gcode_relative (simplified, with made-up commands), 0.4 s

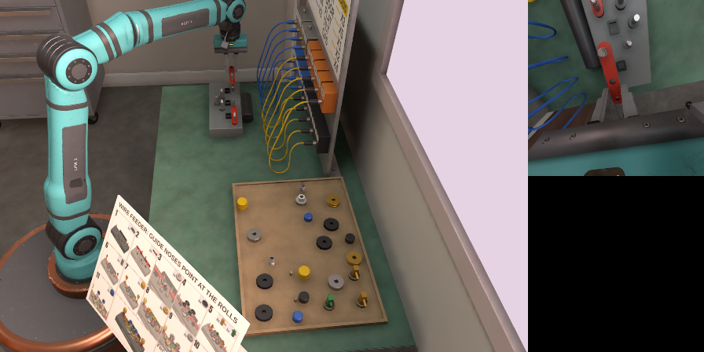R 728 219 124, 0 -1 -100, -93 37 0, 18. Base. Camera 193 -1101 1018, 32 63 -71, 90 -44 2

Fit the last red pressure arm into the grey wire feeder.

G91 G1 X0.1 Y-0.5 Z-0.8 A0.3 B0.0 C0.1 S0.4
